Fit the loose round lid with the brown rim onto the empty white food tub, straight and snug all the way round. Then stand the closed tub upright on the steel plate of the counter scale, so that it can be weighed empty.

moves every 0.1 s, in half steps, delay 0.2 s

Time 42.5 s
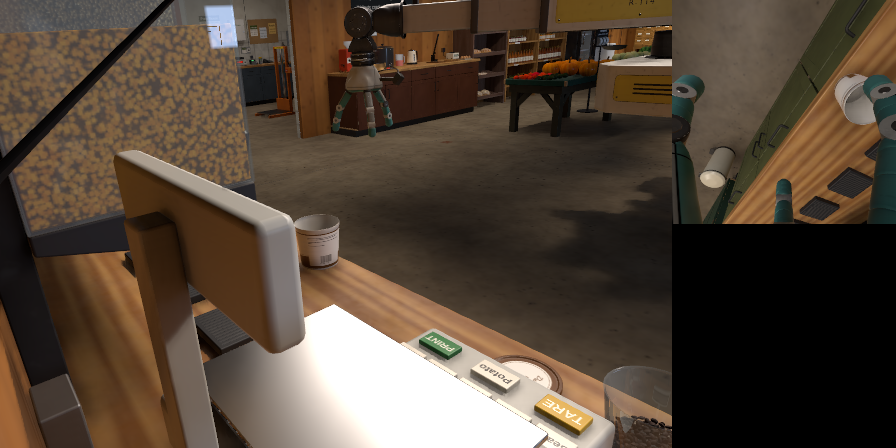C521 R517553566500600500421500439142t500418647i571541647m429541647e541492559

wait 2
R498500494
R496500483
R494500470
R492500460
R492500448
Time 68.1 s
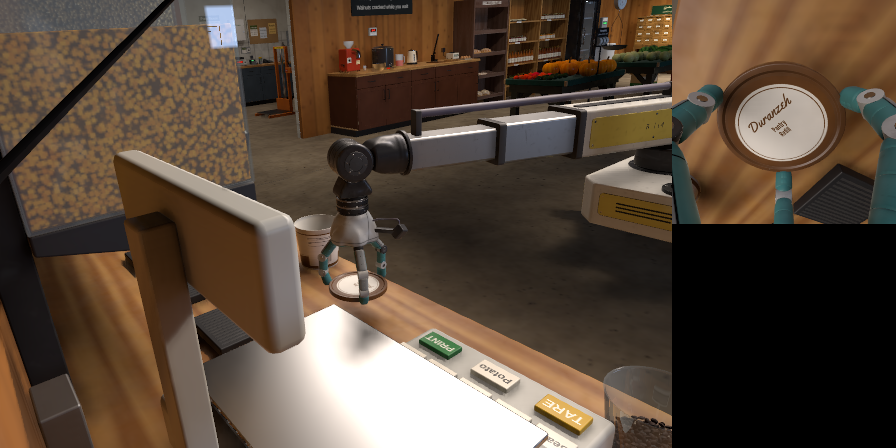C521 R504609465500600500422500437110t500434647i554530647m446531646e528546472

R500444500e500456500
R500450500e500456500
R500462500e500464500
hold
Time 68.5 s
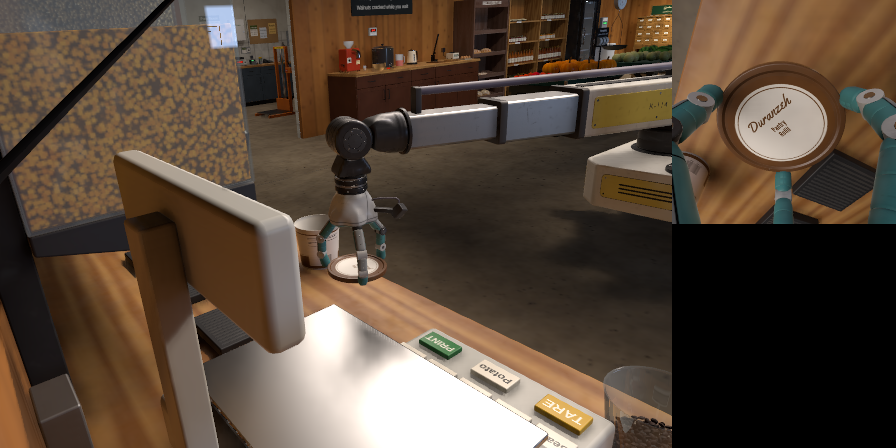C521 R504599465500600500422500437110t500434647i553530647m446530646e528536472

hold
hold
R499500503i472484498m529481498
R496500515
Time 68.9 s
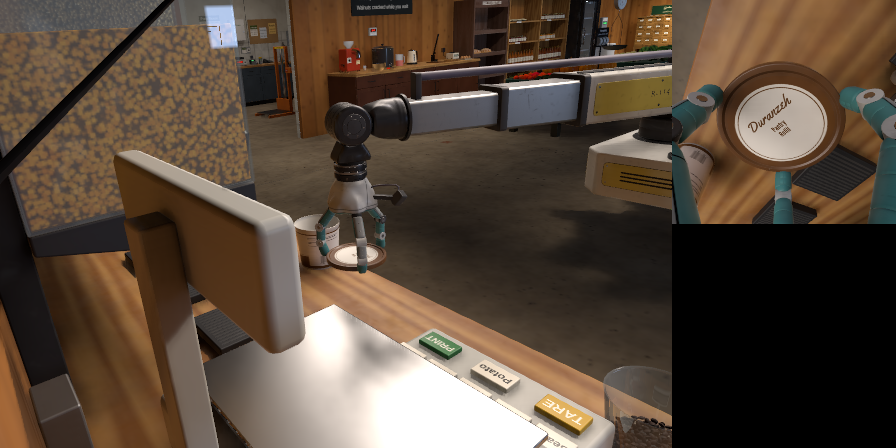C521 R504596465500600500422500437110t500434647i553530647m446530646e528534472

R484500537
R472500562498500501500
R461500586497500502500
R456500606497500502500
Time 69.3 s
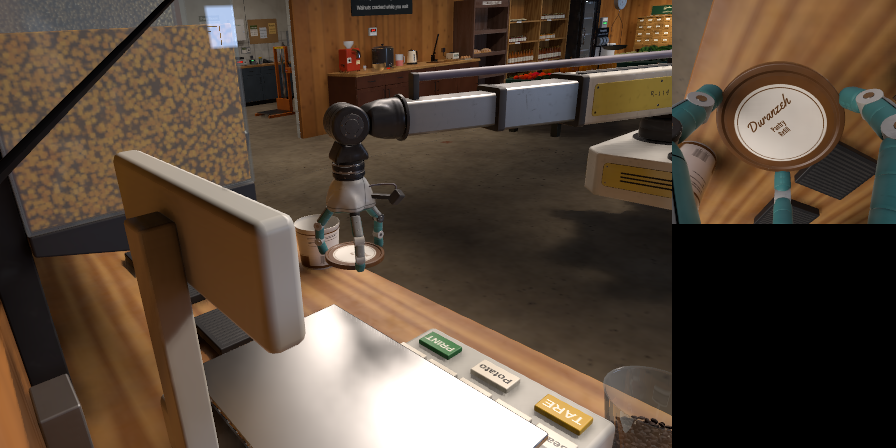C521 R502596470500600500422500437110t500434647i553530647m445530647e525534479

R454500622498500504500
R458500631i474484497
R463498635499500503500
R467498630498500504500
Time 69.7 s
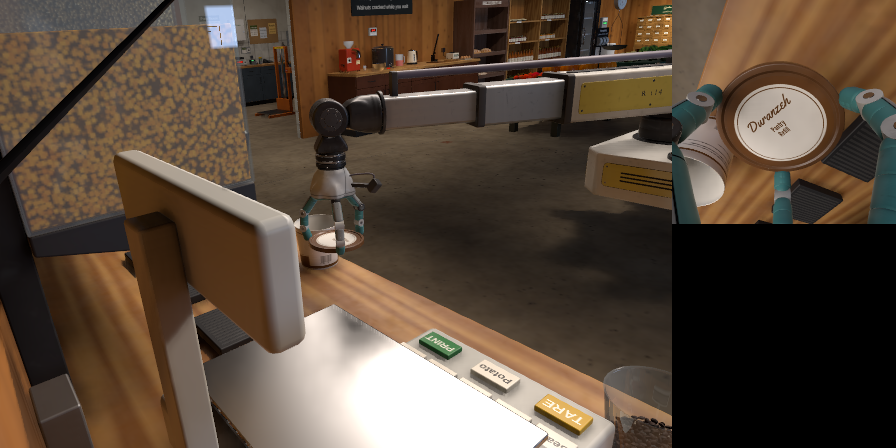C521 R492596493498600497422497437110t500434647i553530647m445529647e517534501

R473500619
R483500600499500503500
R491500576
R495498547501500502500
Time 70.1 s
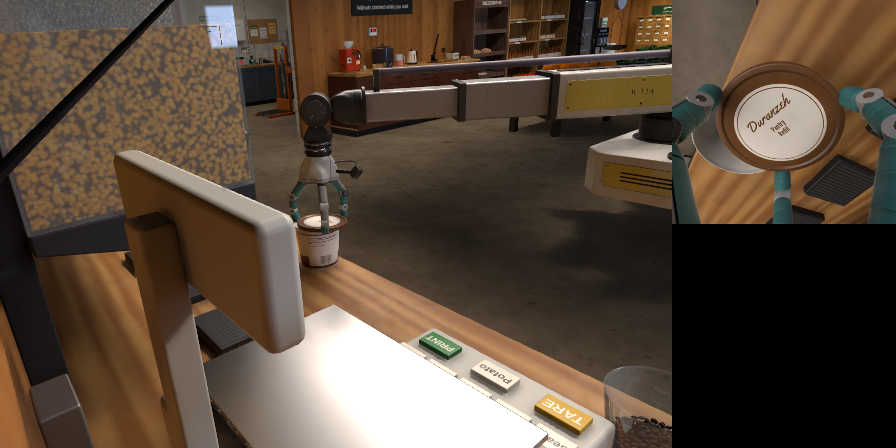C521 R485596520496600495422494437110t500433647i553529647m446529647e512534524

R497500521
hold
hold
hold
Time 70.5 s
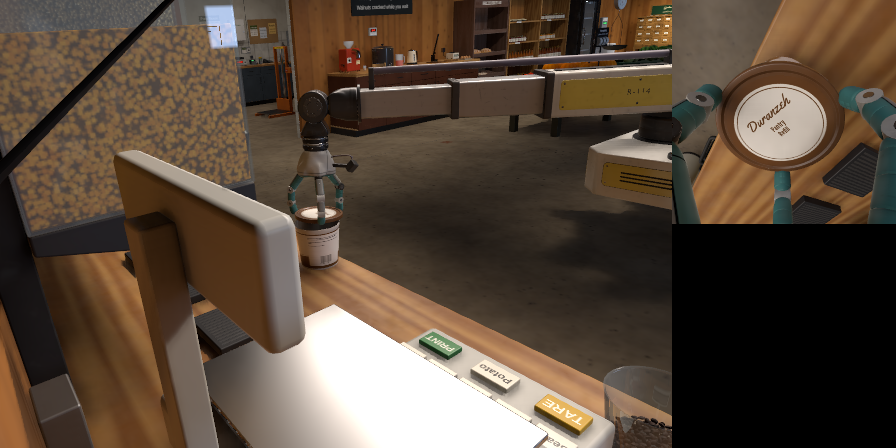C521 R484596528495600495422493437110t500433647i553529647m446529647e512534530

hold
R502508499e502508499
R500516500e502516499
R500516500i474484498e500516500
hold
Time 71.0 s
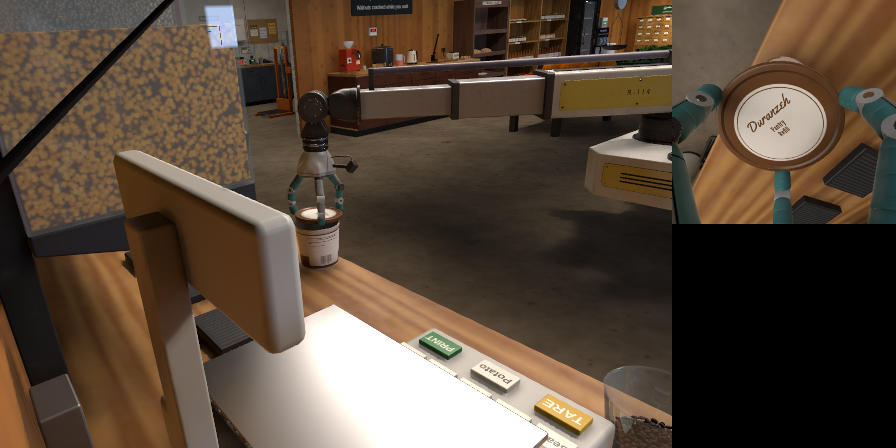C521 R484597528495600496422494437110t500433647i553529647m446529647e512536529

hold
hold
Rm528481497
hold
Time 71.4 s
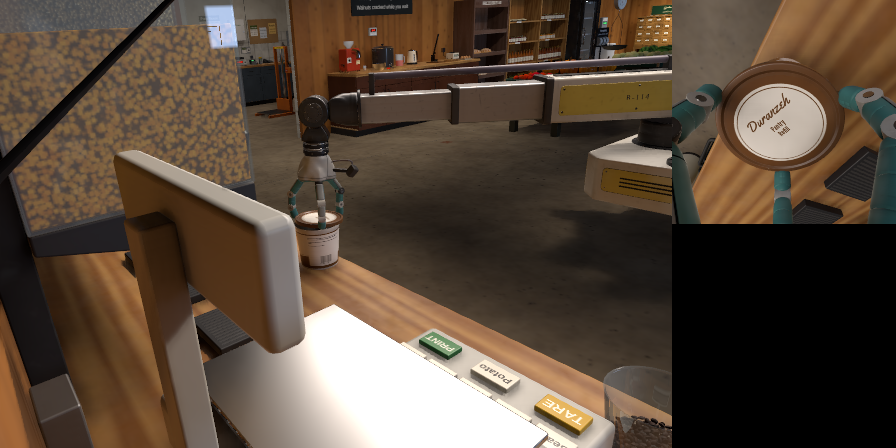C521 R484598528495600496422494437110t500433647i553529647m446529647e512537529

R499500498
R494500494
R489500491
R490500492
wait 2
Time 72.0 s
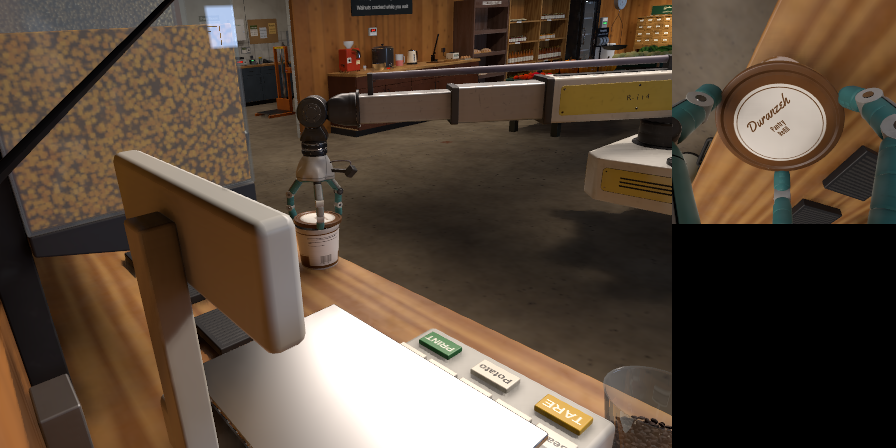C521 R482598527495600496422494437110t500433647i553529647m445529647e510537528

hold
hold
R500504500
R500506500
hold
